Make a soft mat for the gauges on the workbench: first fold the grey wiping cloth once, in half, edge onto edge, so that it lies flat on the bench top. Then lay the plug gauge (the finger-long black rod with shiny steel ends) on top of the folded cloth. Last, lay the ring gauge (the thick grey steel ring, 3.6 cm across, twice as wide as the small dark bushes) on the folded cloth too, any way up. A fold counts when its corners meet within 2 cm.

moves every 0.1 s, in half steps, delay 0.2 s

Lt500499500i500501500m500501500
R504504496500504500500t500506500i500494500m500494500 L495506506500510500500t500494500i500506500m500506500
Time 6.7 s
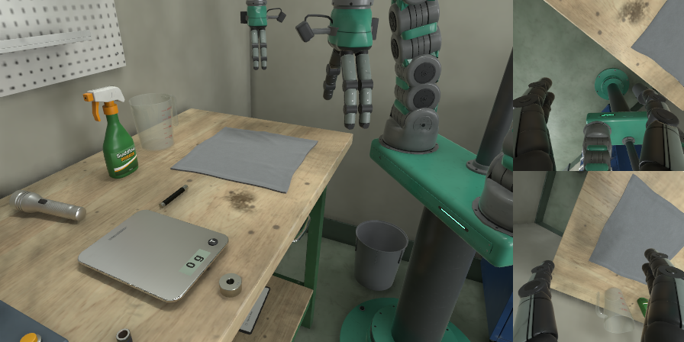C528 R503552514500600500510500401126t500425646i512574647m488574647e565470512 L538548389500600500490500599126t500575645i512426647m488426647e599466398

R513512491500512500500t500512500i500489500m500489500 L491514513500528500500t500488500i500512500m500512500
R524520482500522500500i500489500m500489500 L486524523500548500500t500488500i500512500m500512500
R532528477500530500500t500510499i500490499m500490499 L481532530500566500500t500490500i500511500m500511500
R541536472498536500500t500507500i500489500m500489500 L481538536502576500500t500493500i500511500m500511500
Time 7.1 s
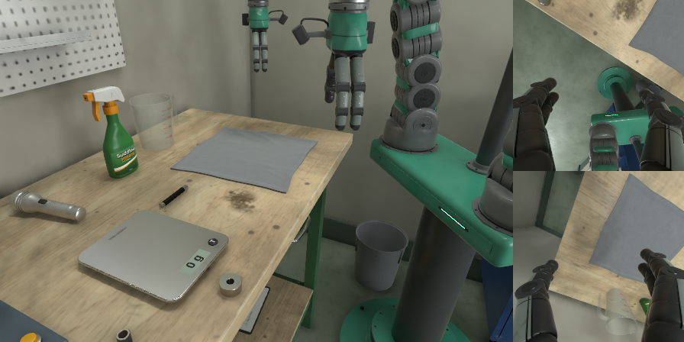C528 R505554513500600500504500400115t500433646i512565647m488565647e566470511 L536550391500600500504500600115t500567646i512435647m488435647e598466398

R543538470498542502500t500506500i500489500m500489500 L478538538502578502500t500495500i500511500m500511500
R547540468500544500500t500505500i500488500m500488500 L476538538500578502500t500495500i500511500m500511500
R547540466498544500500t500506500i500489500m500489500 L478538538500578502500t500494500i500511500m500511500
R545542466498544500500t500507500i500489500m500489500 L478538538502580502500t500493500i500511500m500511500
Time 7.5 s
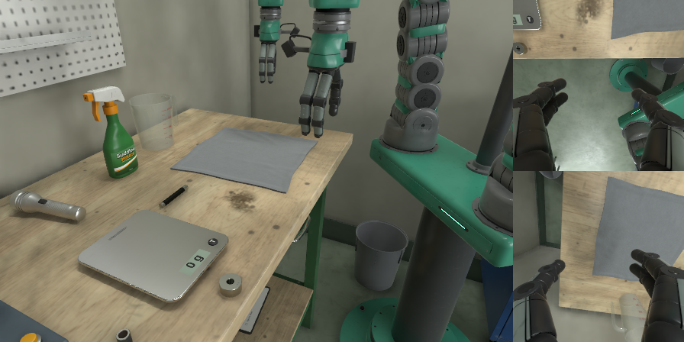C528 R515563506499600500472500404091t500443646i512551647m488551647e575471503 L531559400500600500562500578091t500557646i512449647m488449647e591471398

R547542466498544500500t500508500i500488500m500488500 L478538538502580502500t500492500i500511500m500511500
R547542466500544500500t500509500i500488500m500488500 L476538538500578502500t500491500i500512500m500512500
R548542464498544500500t500509500i500495500m500495500 L476538538502578502500t500491500i500505500m500505500
R543544468498544500500t500509500i500495500m500495500 L476540538502580502500t500491500i500505500m500505500
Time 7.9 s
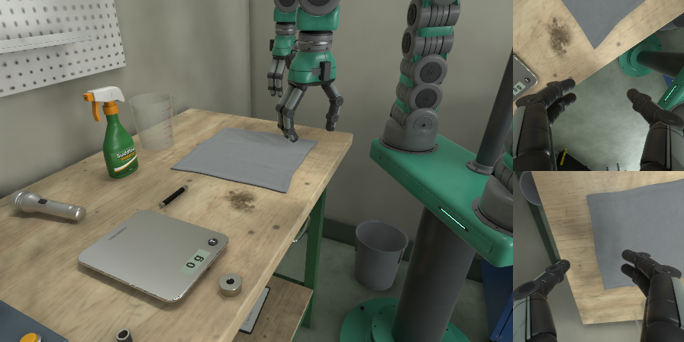C528 R524571499498600499446499416072t500450646i512539647m488539647e580473497 L527566407500600501593500537072t500550646i512460647m488460647e587474398

R539546472498544500500t500509500i500497500m500497500e524524454 L479542536500580502500t500491500i500503500m500503500e470530497
R534546477500538500500i500499500m500499500 L481542534500578504500i500501500m500501500
R526542480500530500500t500508499i500492499m500492499 L481542532502578502500t500492499i500509499m500509499
R524542482498524500500t500502500i500499500m500499500 L479544530502576502500t500498500i500501500m500501500
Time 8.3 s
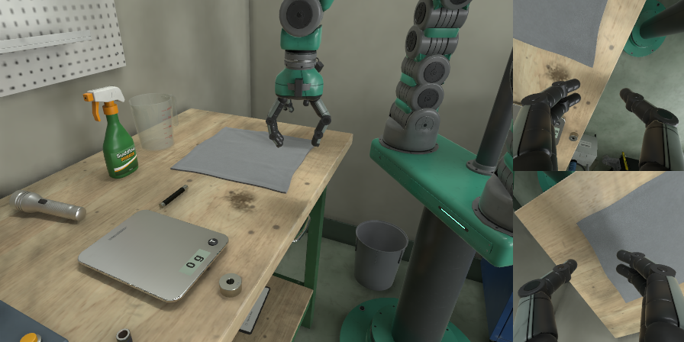C528 R533581493498600499421498438056t500461646i512534647m488534647e587477487 L522575415500600501598500479056t500539646i512466647m488466647e579480399

R522542484498520500500t500505499i500496499m500496499 L479548530502574504500t500494499i500505499m500505499
R517542488500518500500t500501500i500502500m500502500 L483558531500570504500t500499500i500498500m500498500
R515544489500518500500 L485566529500568502500t500499500i500498500m500498500
R513538491498516500500 L486562525500558502500
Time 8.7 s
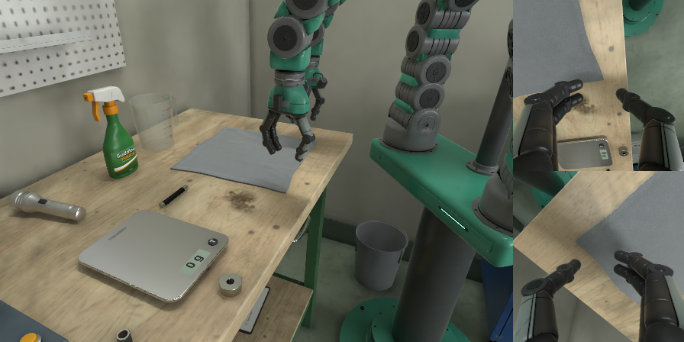C528 R538592489497600499411497454046t500467645i512530646m488530646e589483480 L517587423499600502567502425045t500533645i512471646m488471646e571489401

R509528493500512500500 L488550517502544502500
R504518496500508500500 L495532510502528502500
L500514502500512502500
hold
